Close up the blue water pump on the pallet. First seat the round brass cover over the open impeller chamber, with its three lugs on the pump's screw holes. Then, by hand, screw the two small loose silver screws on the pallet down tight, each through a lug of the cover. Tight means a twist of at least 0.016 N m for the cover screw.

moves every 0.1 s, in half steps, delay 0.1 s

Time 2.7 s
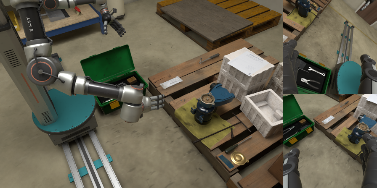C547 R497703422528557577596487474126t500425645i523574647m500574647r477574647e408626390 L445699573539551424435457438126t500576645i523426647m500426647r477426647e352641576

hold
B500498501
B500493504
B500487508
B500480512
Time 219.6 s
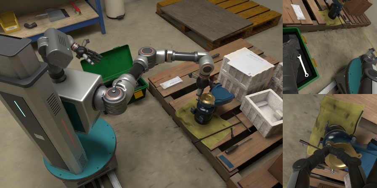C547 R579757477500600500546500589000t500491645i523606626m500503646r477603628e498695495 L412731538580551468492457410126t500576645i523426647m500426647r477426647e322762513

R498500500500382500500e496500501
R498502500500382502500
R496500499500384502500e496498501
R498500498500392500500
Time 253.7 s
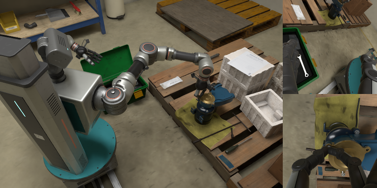C547 R579760477500600500581500559000t500490645i523606626m500502645r477603628e499688494 L412731538580551468492457410126t500576645i523426647m500426647r477426647e321762514

R499490504500406500500e500490500
R498494502500386500500e500488500
R498496502500384500500
R498496500500382502500e498490500
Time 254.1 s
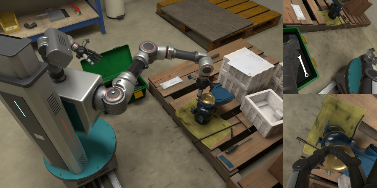C547 R579758477500600500525500597000t500490645i523606626m500503645r477603628e498686495 L412731538580551468492457410126t500576645i523426647m500426647r477426647e321761513

R498498500498382502500
R498498498500382500500e502488498
R498500500500390500500
R498498500500432500500
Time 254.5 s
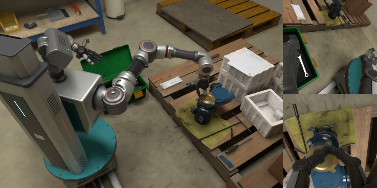C547 R578757477500600500440500580000t500490645i523606626m500503645r477603628e498684494 L412731538580551468492457410126t500576645i523426647m500426647r477426647e321761513

hold
hold
hold
R529492482500514500500
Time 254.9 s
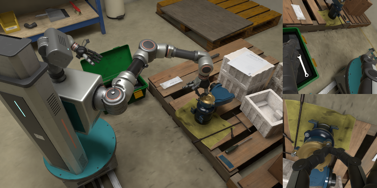C547 R578757477500600500426500567000t500490645i523606626m500503645r477603628e498684494 L412731538580551468492457410126t500576645i523426647m500426647r477426647e321761513

R558484464500526500500e559494470
R569488457500534500500e570496461
R568496461500536500500
R557502466500528498500
